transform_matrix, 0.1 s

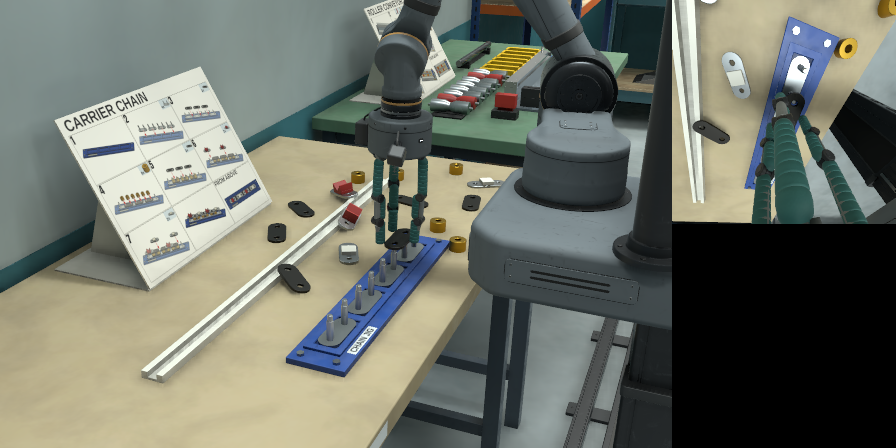R 348 -104 922, 1 0 -100, -50 -86 -1, 48. Base. Camera -92 1107 1471, 38 -84 -39, -91 -41 0
matrix: 0.865 -0.502 0.012 0.348 -0.503 -0.865 0.000 -0.104 0.010 -0.006 -1.000 0.922; gripper: 0.048
base: 0.000 0.000 0.000

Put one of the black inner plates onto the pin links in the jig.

matrix: 0.861 -0.508 0.010 0.348 -0.508 -0.861 0.007 -0.104 0.005 -0.011 -1.000 0.913; gripper: 0.040
